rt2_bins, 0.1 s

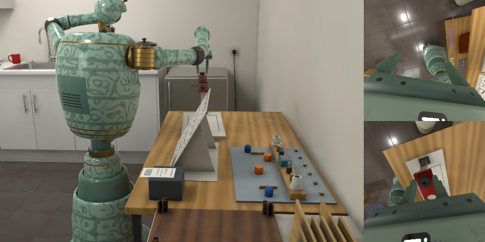R 622 -219 267, 0 1 -100, 42 -91 -1, 40. L 394 295 369, 0 0 -100, 0 -100 0, 110. Base. Camera -1246 -1285 609, 80 52 -28, 54 -84 -2

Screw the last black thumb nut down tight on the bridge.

0 127 128 128 128 128 128 162 128 128 128 128 128 128 0 128 128 128
